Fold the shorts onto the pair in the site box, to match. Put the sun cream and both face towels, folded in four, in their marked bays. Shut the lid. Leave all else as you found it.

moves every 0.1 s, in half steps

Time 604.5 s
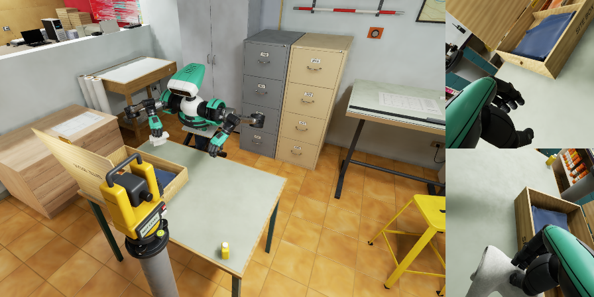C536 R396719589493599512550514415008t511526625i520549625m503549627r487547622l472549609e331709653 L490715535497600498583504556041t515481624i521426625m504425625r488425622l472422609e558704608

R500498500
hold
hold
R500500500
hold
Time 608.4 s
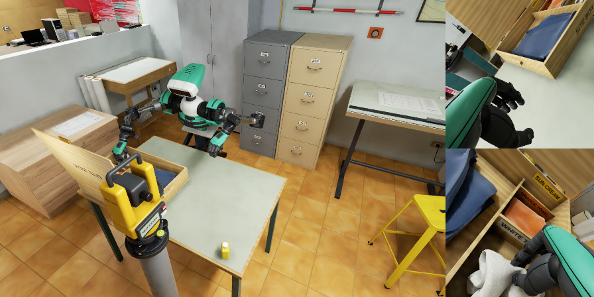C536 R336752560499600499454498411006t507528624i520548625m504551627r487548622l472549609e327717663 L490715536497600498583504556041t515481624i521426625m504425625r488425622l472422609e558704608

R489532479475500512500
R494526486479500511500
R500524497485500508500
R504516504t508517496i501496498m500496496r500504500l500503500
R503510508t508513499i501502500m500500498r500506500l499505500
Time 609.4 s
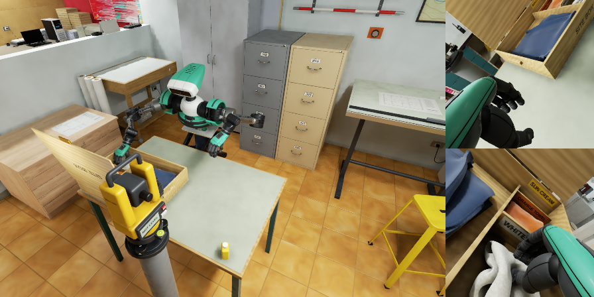C536 R336757559491598485455483412016t514533624i521564624m504564625r488565621l472563609e326722669 L490715536497600498583504556041t515481624i521426625m504425625r488425622l472422609e558704608

R501500501t506481500i500516499m500516499r500512500
Rt503482500i500505501m500506501r499505501l501509500
R500500500t501486500i500498502m500502502r499501501l501504500
Rt499497501i500501502m500504502l501501500
Rt497511500i500499501m500501501r500498500
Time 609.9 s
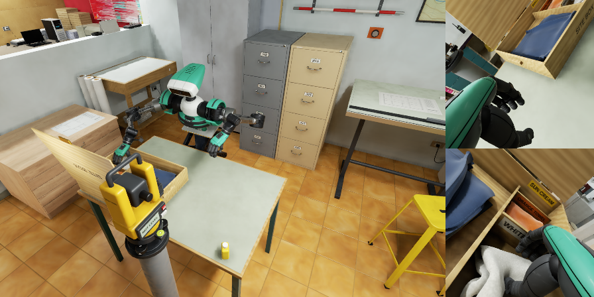C536 R336756559491598485455483413045t519516623i520577625m504575625r487575621l473577609e326722669 L490715536497600498583504556041t515481624i521426625m504425625r488425622l472422609e558704608

R500502500t498519498i500496500m500499500
Rt499521496i500493499m500497499
Rt500516497i500493499m500496499r500498500l500498500
R500494500t500506499i500497499r500498500
R500470500t499496501i501500500m500499500r500499500l500499500
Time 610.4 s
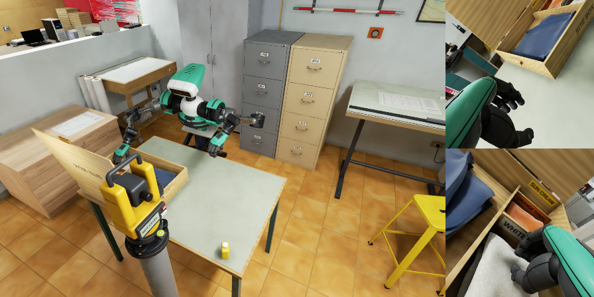C536 R336756559491599485455483412018t517539621i520570625m504573624r487573621l473575609e326722669 L490715535497600498583503556041t515481624i521426625m504425625r488425622l472422609e558704608

R501444501t499486503i500503501m500501501r500501500l500501500e497476497
R504424504t498481503i500505501m500503501r500504500l500504500e497468494
R509410508i500503501m500502501r500502500l500502500e497466494
R518404513500496500500t499490501i500504500m500504500r500504500l500504500e497466494
R528402520501490499500i500502500m500502500r500502500l500502500
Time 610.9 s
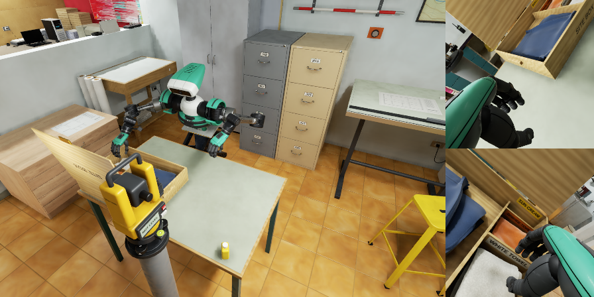C536 R338736561492598485456483412041t515519624i521575626m504575625r487575621l473577609e325714668 L490715536497600498583503556041t515481624i521426625m504425625r488425622l472422609e558704608

R537410531504484498500t500496500i500503500m500503500r500504500l500504500
R541424538504480498500r500502500
R536442535504480498500t501497500i500503500m500503500r500502500
R525458526504486498500
R513476512r500501500
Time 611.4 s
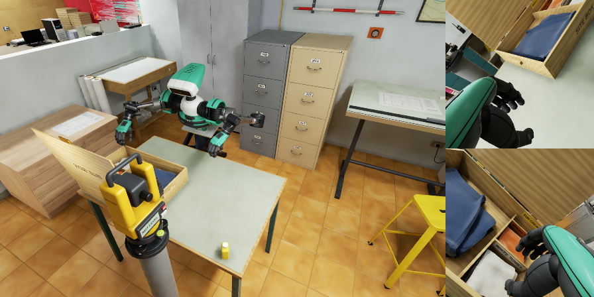C536 R347718569495599487469486406049t515515624i521579626m504579625r487579621l473581610e324708669 L490715536497600498583503556041t515481624i521426625m504425625r488425622l472422609e558704608

R506492503501498499500
hold
hold
B500501501
B501507508
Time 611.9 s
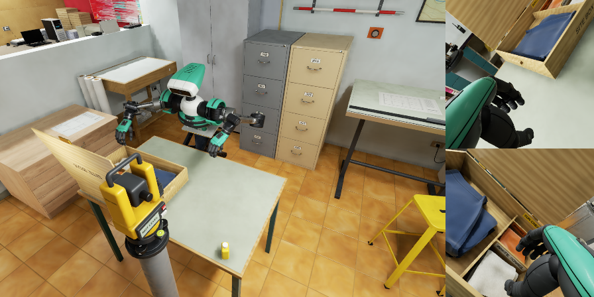C536 R348717569496599487470486406050t515514624i521580625m504580625r487580621l473581610e324708669 L490715536497600498583503556041t515481624i521426625m504425625r488425622l472422609e558704608

B501517520
B502529534
B502539546
B502548557
B502555565
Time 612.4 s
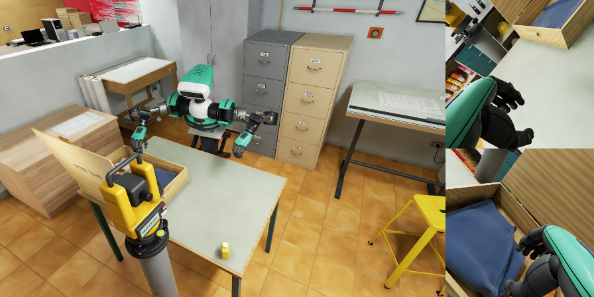C536 R385717544498599487486487402050t515514624i521580625m504580625r487580621l473581610e342708643 L531715534498600498573503569041t515481624i521426625m504425625r488425622l472422609e582704615

R503498503 B502560571
B502562574
B501563575
B502560572
B502555566
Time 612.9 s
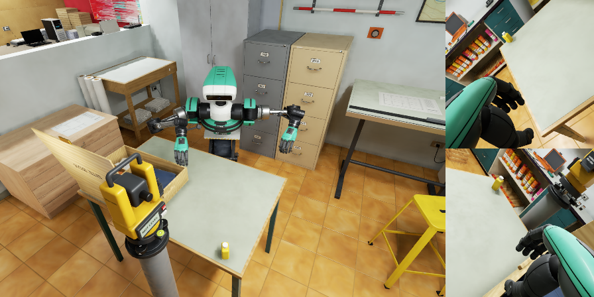C536 R448717519501599487510487401050t515514624i521580625m504580625r487580621l473581610e386708601 L592716544498600497554504584041t515481624i521426625m504425625r488425622l472422609e625704638

B502548557
B502540547
B502530535
B501518522
B501507509
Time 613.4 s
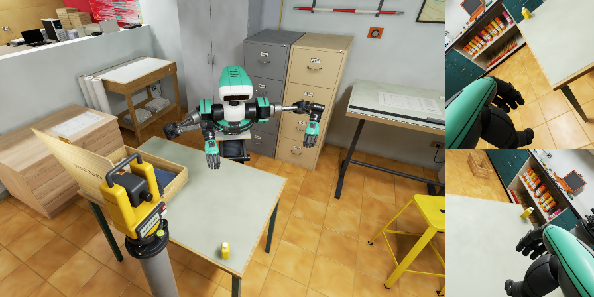C536 R490717511502599487525487404050t515514624i521580625m504580625r487580621l473581610e416708583 L629716559498600497540504591041t515481624i521426625m504425625r488425622l472422609e646704657

B504503506
B509506512
B515510520
B521514527
B526518534
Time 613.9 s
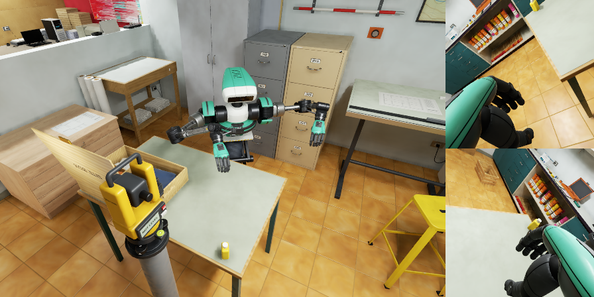C536 R507717503504599487532486406050t515514624i521580625m504580625r487580621l473581610e425708572 L641715560499600497534504594041t515481624i521426625m504425625r488425622l472422609e651704659

B529521541
B532523546
B535525550
B538528553
B540529555
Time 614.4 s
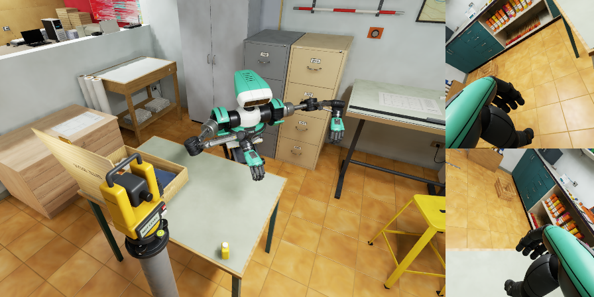C536 R551717487506599488548486413050t515514624i521580625m504580625r487580621l473581610e458708541 L673715567499600497516503599041t515481624i521426625m504425625r488425622l472422609e665704666

B540529555
B539528555
B537528553
B535526550
B533524546
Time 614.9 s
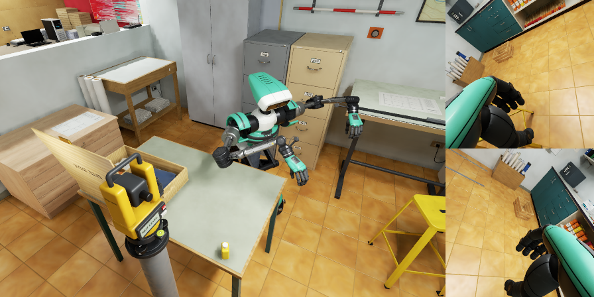C536 R597717479508599489563487423050t515514624i521580625m504580625r487580621l473581610e500708514 L703715580500600497498503600041t515481624i521426625m504425625r488425622l472422609e679704677

B530521541
B525517534
B519513527
B514510520
B509506512
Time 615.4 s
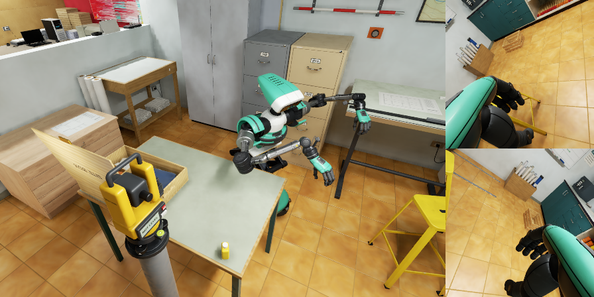C536 R630717479509599490572487431050t515514624i521580625m504580625r487580621l473581610e528708502 L722715592500600496486504599041t515481624i521426625m504425625r488425622l472422609e686704685

hold
hold
hold
hold
hold
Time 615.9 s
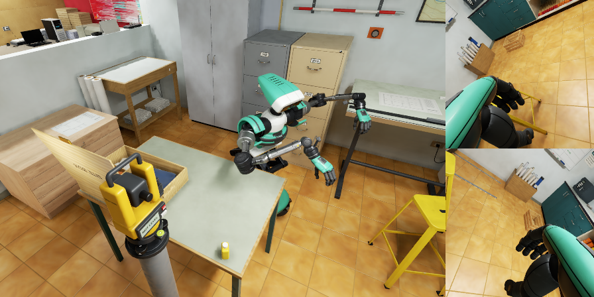C536 R630717479510599490572486432050t515514624i521580625m504580625r487580621l473581610e530708501 L723715592500600496486504599041t515481624i521426625m504425625r488425622l472422609e687704685

hold
hold
hold
R477502490500502500500
R452504478500504500500
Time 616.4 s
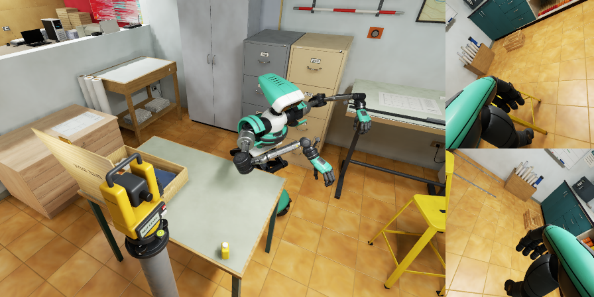C536 R627718478509599490571487431050t515514624i521580625m504580625r487580621l473581610e528708501 L723715592500600496486504599041t515481624i521426625m504425625r488425622l472422609e687704685

R426504465500504500500
R409502457500506500500
R402504454500506500500
R400504455500508500500
R400504455500508500500
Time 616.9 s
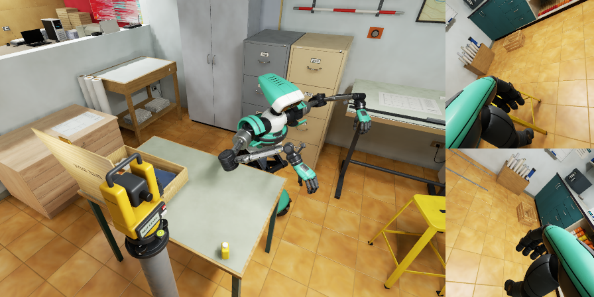C536 R606719467509599489567486428050t515514624i521580625m504580625r487580621l473581610e508708508 L723715592500600496486504599041t515481624i521426625m504425625r488425622l472422609e687704685

R397504455500506500500
R397506455500506500500
R399504456500508500500
R402502456501508501500
R403500455500508500500
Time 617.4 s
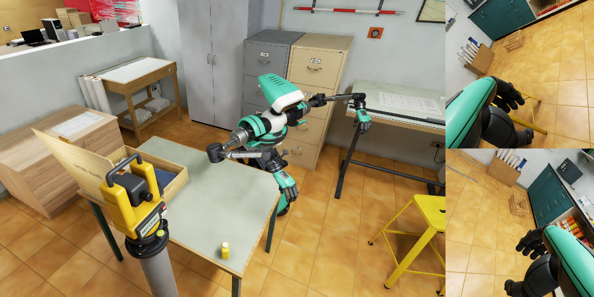C536 R576720454508599489562486423050t515514624i521580625m504580625r487580621l473581610e491704520 L723715592500600496486504599041t515481624i521426625m504425625r488425622l472422609e687704685

R403502455500506500500
R402504456500506500500
R400504455500508500500
R397504455500508500500
R396504457500508500500e483496522
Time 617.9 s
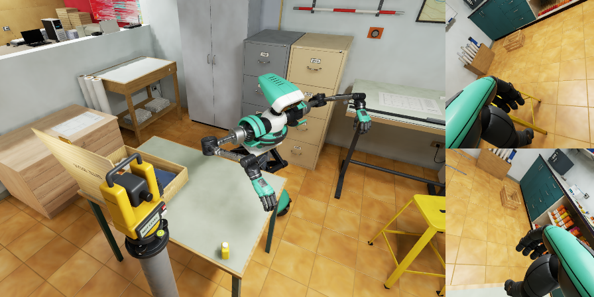C536 R550721442508599489557486419050t515514624i521580625m504580625r487580621l473581610e482699530 L723715592500600496486504599041t515481624i521426625m504425625r488425622l472422609e687704685

R396504457500508500500
R398506458500506500500
R398508458500506500500
R400506455500508500500
R403504455499508501500
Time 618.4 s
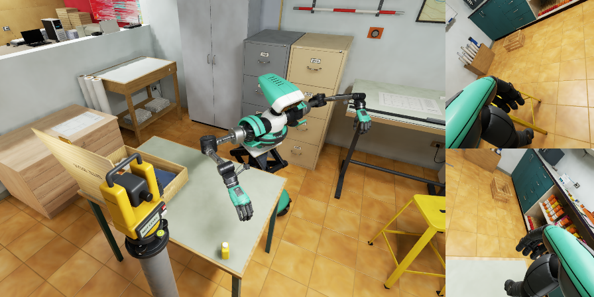C536 R525723431508599488552486416050t515514624i521580625m504580625r487580621l473581610e480699532 L723715592500600496486504599041t515481624i521426625m504425625r488425622l472422609e687704685

R402502454499508501500
R399502454500508500500
R406504455500506500500
R415506460499506501500
R433504469499506501500
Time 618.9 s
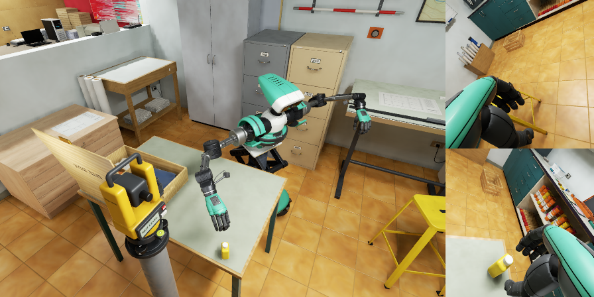C536 R498724418507599488547486413050t515514624i521580625m504580625r487580621l473581610e486702525 L723715592500600497486504599041t515481624i521426625m504425625r488425622l472422609e687704685

R452502478
R475500488
R493500496500502503500
R500498500
hold
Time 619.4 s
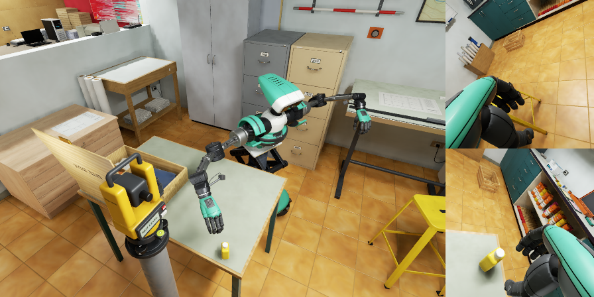C536 R493724416506599488545486412050t515514624i521580625m504580625r487580621l473581610e490703521 L723715592500600497486504599041t515481624i521426625m504425625r488425622l472422609e687704685

hold
hold
R513516485500496500500
R527534470500492500500
R539550457503490500500
R542556454501490501500
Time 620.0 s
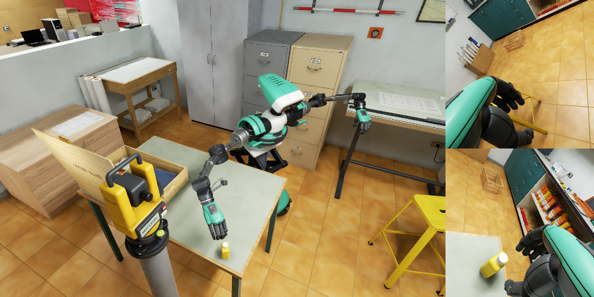C536 R498731411507599489549487414050t515514624i521580625m504580625r487580621l473581610e497704515 L723715592500600496486504599041t515481624i521426625m504425625r488425622l472422609e687704685

R534558466501492501500
R516554482
R504548490
R498540493
R500524494
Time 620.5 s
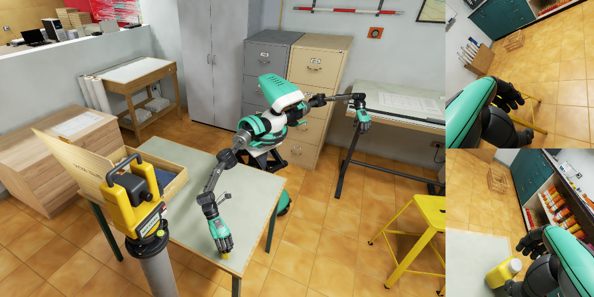C536 R503744405507599490553488416050t515514624i521580625m504580625r487580621l473581610e506707509 L723715592500600496486504599041t515481624i521426625m504425625r488425622l472422609e687704685

hold
hold
R499500501t500503500i500497500m500497500r500497500l500499500
R499500501t500505500i500495500m500495500r500495500l500496500
R500500500500498500500t500505500i500495500
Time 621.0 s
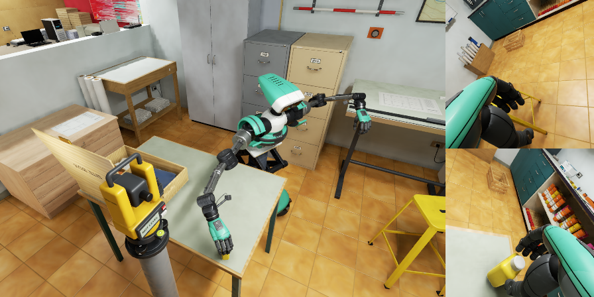C536 R503746405507599490552488416048t515515624i521578626m504578625r487578621l473581610e507707509 L723715592500600497486504599041t515481624i521426625m504425625r488425622l472422609e687704685

Rt499500500i500495500m500495500r500495500l500497500
Rt500503500i500498500m500499500l500496500
Rt500509499i500495499m500498500
Rt501518497i500492498m500497499
Rt501521496i500490498m500494499
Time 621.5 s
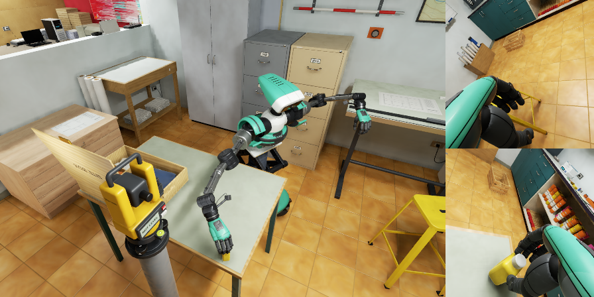C536 R503746405507599490553488416033t516524624i521571625m504573625r487572621l473574610e508707508 L723715592500600497486503599041t515481624i521426625m504425625r488425622l472422609e687704685

Rt501512497i500492499m500496499r500496500l500496500
Rm500495499r500493500l500493500
Rt500510498i500492499m500494499
Rt500510498r500496500
Rt500512497i499492498
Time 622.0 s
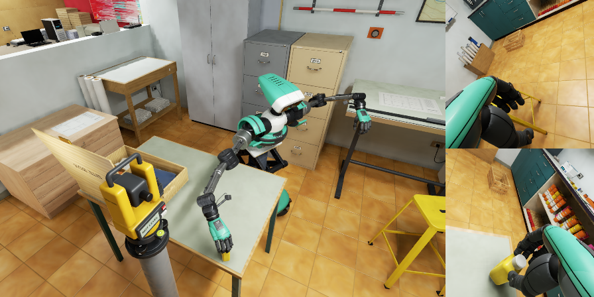C536 R503745405507599490553488416027t516528623i522569625m504571625r487566621l472568610e508706508 L723715592500600496486504599041t515481624i521426625m504425625r488425622l472422609e687704685

Rt501514496i499491498
Rt501517495i499489497m500493498r500498500l500498500
hold
Rl500498500
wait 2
R500478503
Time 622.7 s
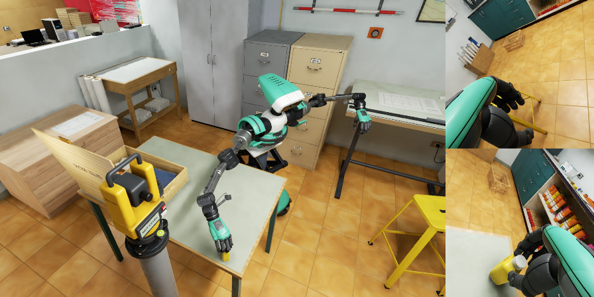C536 R503745405507599490553488416026t516528624i521568625m504570625r487563621l472565610e508706508 L723715592500600496486504599041t515481624i521426625m504425625r488425622l472422609e687704685

R499452507
R499434513499502499500t500509498i500495499m500495499r500498500l500498500
R496428516500506500500t499500501i500499501m500497500r500497500l500497500e466484523
R486436525500518500500t500500501i500498501m500497501r500497500e444488538 Le500498500
R501518496500498500500t499491505i500503503m500499502r500496500l500495500e510508495
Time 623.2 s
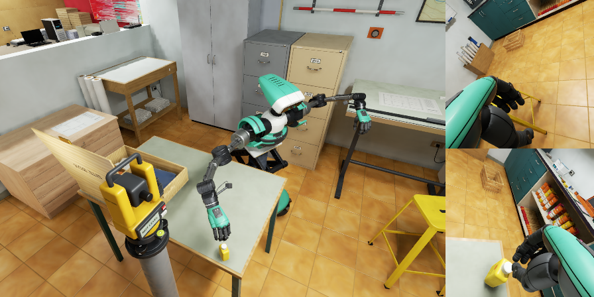C536 R501729409506599489547487413002t516542621i521557624m504562624r487560621l472562610e499704513 L723715592500600496486504599041t515481624i521426625m504425625r488425622l472422609e687704685

R508540485t499493504i500501502m500498501r500495500l500494500
Rt499495503i500499501m500496501l500494500
Rt499503501i500495500m500495500r500495500l500494500
Rt500505500i500495500m500495500r500495500
Rt500505500i500495500m500495500r500495500
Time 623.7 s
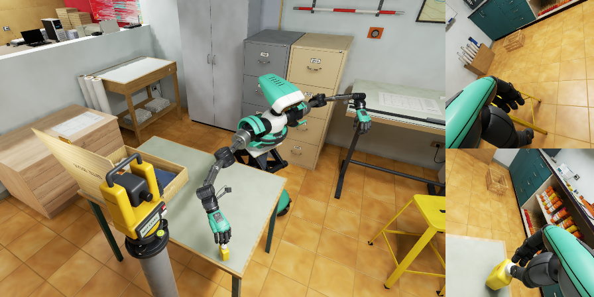C536 R503735407506599489552488416002t515539625i521555626m504556625r487553622l472554610e503705510 L723715592500600496486504599041t515481624i521426625m504425625r488425622l472422609e687704685

R500502497500502500500t500493500i500506500m500505500r500509500l500507500
R501508490504508501500t500486500i500513500m500512500r500513500l501513500
R501510487506514503500t500496500i500505500m500503500r500506500l500505499
R501508487506514503500t500495500i500505500m500504500r500505500l500507499
R500504492503512503500t500493500i500507500m500506500r500508500l500509500
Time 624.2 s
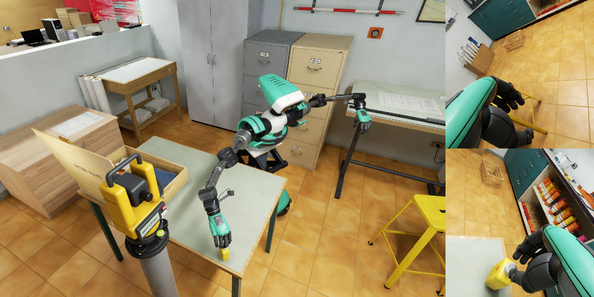C536 R503737405505600493545492411017t515531625i521563626m504563625r487562622l472564609e507704508 L723715592500600497486503599041t515481624i521426625m504425625r488425622l472422609e687704685

R500500494501506501500t500487500i500513500m500513500r500514500l499515500
R497506497t500489500m500511500l500512500
R501518496
R501528496r500502500
R501530496
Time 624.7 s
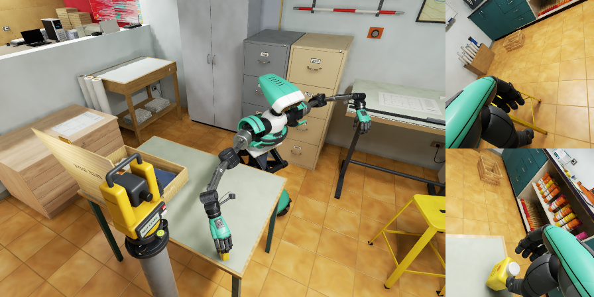C536 R503741404504600493543492410041t515519625i521575626m504575625r487575622l472578609e509704507 L723715592500600497486503599041t515481624i521426625m504425625r488425622l472422609e687704685

R500524497
R501510499
hold
hold
hold
hold
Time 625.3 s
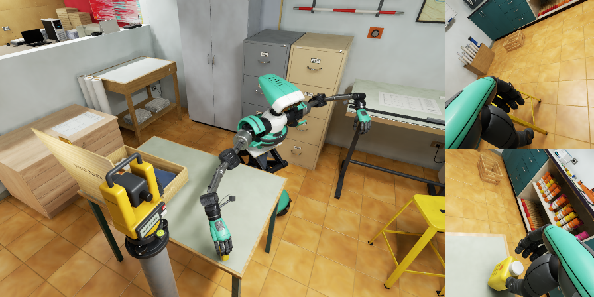C536 R503744403504600493543492410042t515518625i521575626m504575625r487575622l472578609e509705507 L723715592500600497486503599041t515481624i521426625m504425625r488425622l472422609e687704685

R499502499t500501500i500499500m500499500r500499500l500499500
R497504500t500504500i500496500m500497500r500497500l500496500
Rt500505500i500495500m500495500r500495500l500495500
R497502500t500505499i500497499m500499499
Rt501511498i500494499m500497499
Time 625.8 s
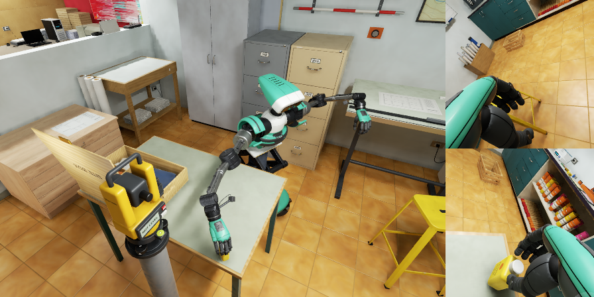C536 R502744403504600493543492410032t515524624i521570625m504572625r487571622l472573609e510705507 L723715592500600496486504599041t515481624i521426625m504425625r488425622l472422609e687704685

Rt500502500i500498500m500499500
R500500500t500506499i500496500m500497500
Rt500510498i500494499m500496500r500494500l500494500
Rt501516496i500490498m500494499
Rt501515496i500491498m500495499
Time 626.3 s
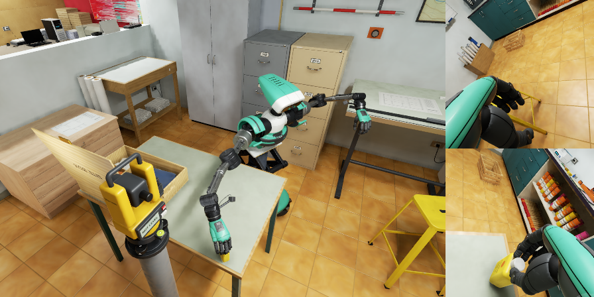C536 R502745403504600493543492410017t516534623i521564625m504567625r487565622l472568609e510705507 L723715592500600497486503599041t515481624i521426625m504425625r488425622l472422609e687704685

Rt501507498i500493498r500495500l501495500
Rm500496499l501495500
Rt501507498i500493498
Rt501508498r500498500l500498500
hold
hold
Rt501509498r500499500l500499500
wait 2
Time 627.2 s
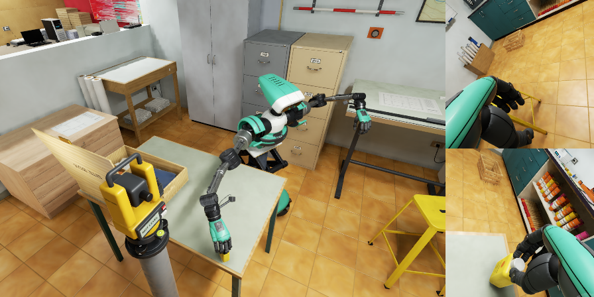C536 R502745403504600493543492410016t516533623i521563625m504566625r487560622l473562609e510705507 L723715592500600497486503599041t515481624i521426625m504425625r488425622l472422609e687704685

R500482506
R501462511t501510497i499492498m501496499
R499448518500504500500t501511496
R498440526500508500500t501510497
R493438537500514500500t501512496m500495499
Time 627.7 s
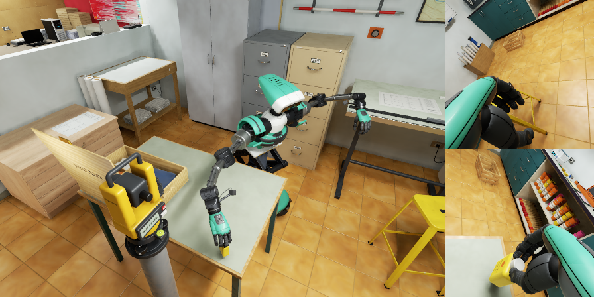C536 R502735407503600493541492409016t516533623i521563625m504566625r487560622l473562609e502706511 L723715592500600497486503599041t515481624i521426625m504425625r488425622l472422609e687704685

R488438543500520500500t501514496i499491498
R481452542501528499500t502516494i499490497m500494498
R478468539501534499500
R475482537501536499500t502517494i500488496m500493498r500498500l500498500
R472486534500538500500
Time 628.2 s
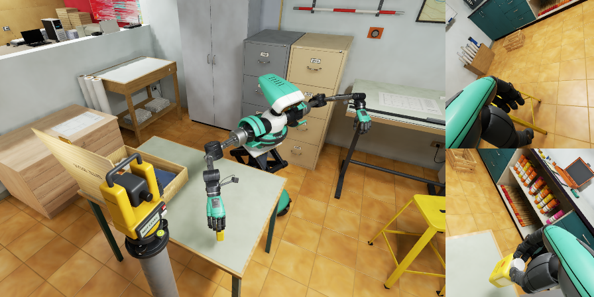C536 R497724417501600493515493401015t516534623i521563625m504566625r487559622l473561609e487703524 L723715592500600497486503599041t515481624i521426625m504425625r488425622l472422609e687704685

R472486531499538499500
R473486532501538499500
R473486532501538499500
R473486532500538500500
R475486534500538500500
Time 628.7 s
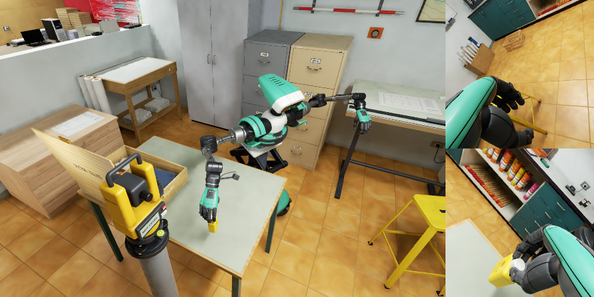C536 R490721425499600492480492402014t516534623i521562625m503565626r487558622l473560609e480699533 L723715592500600497486503599041t515481624i521426625m504425625r488425622l472422609e687704685

R475486534501538499500
R473486532501538499500
R473488532501538501500
R473488532501538501500
R473486532500538500500
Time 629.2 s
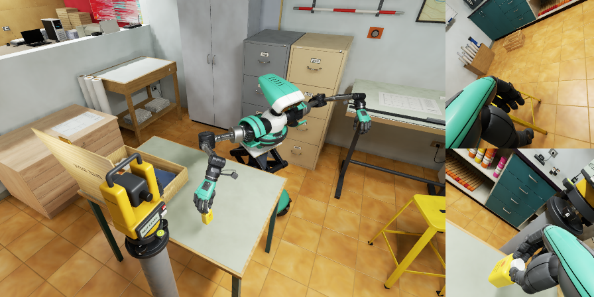C536 R483718433497600493450493414014t516534623i521562625m503565626r487558622l473560609e477696538 L723715592500600497486503599041t515481624i521426625m504425625r488425622l472422609e687704685

R475486534500538500500
R475486534503538500500t500516494i499490497m501493497
R473488532503538500500
R473488532501538501500
R473488532500538500500
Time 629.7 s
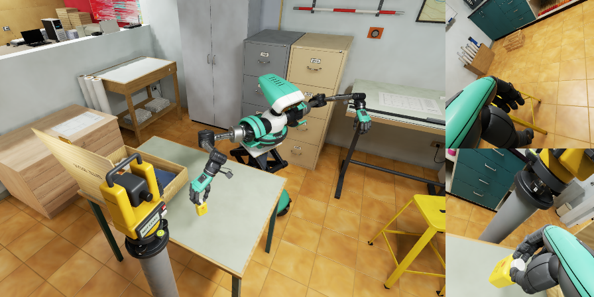C536 R476715442495600495423493436014t516534623i521562625m503566625r487558622l473560609e477694540 L723715592500600497486503599041t515481624i521426625m504425625r488425622l472422609e687704685

R473488532501538499500
R473488532503538500500
R475488534501538501500
R473488532501538501500
R472488531500538500500
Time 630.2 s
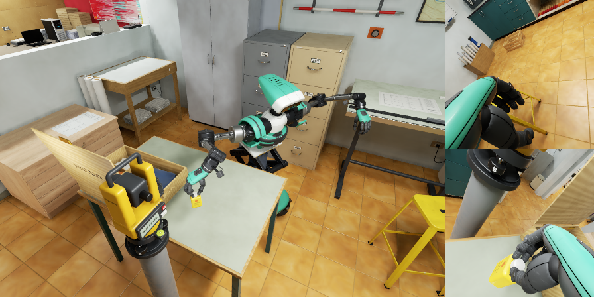C536 R468712452494600497405493470014t515534623i521562625m503566625r487558622l473560609e477694540 L723715592500600497486503599041t515481624i521426625m504425625r488425622l472422609e687704685

R473490530500536500500
R473490530503534500500
R478490524503528500500
R485492516500520500500
R492496509500510500500e500492500
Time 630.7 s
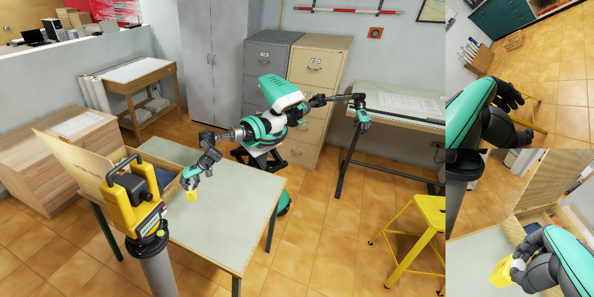C536 R462710458494600499400494498014t515534623i521562625m503566625r487558622l473560609e478694538 L723715592500600497486503599041t515481624i521426625m504425625r488425622l472422609e687704685

hold
hold
hold
hold
Rt501515495m501492497 B495498499
